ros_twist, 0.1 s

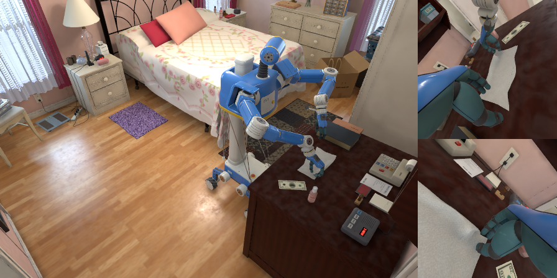R 627 -168 865, 0 0 -100, 100 -1 0, 20, tips 15 29 124, 21 63 126, 4 63 125. L 491 83 940, 5 0 -100, -76 65 -4, 58, tips 15 -11 124, 21 -83 126, 4 -83 125. Base. Camera 1011 -1387 2121, -55 51 -66, 69 72 -2

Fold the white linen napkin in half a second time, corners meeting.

right_twist: {linear: {x: 0.000, y: 0.000, z: 0.000}, angular: {x: 0.00, y: 0.00, z: 0.00}}
right_gripper: {position: 0.012}
right_thumb: {thumb_x: 0.000, thumb_y: 0.010, thumb_z: 0.000}
right_index: {index_x: 0.000, index_y: 0.000, index_z: 0.000}
right_middle: {middle_x: 0.000, middle_y: -0.012, middle_z: -0.001}
left_twist: {linear: {x: 0.000, y: 0.000, z: 0.000}, angular: {x: 0.00, y: 0.00, z: 0.00}}
left_gripper: {position: 0.058}
left_thumb: {thumb_x: 0.000, thumb_y: 0.000, thumb_z: 0.000}
left_index: {index_x: 0.000, index_y: 0.000, index_z: 0.000}
left_middle: {middle_x: 0.000, middle_y: 0.000, middle_z: 0.000}
cmd_vel: {linear: {x: 0.000, y: 0.000}, angular: {z: 0.00}}
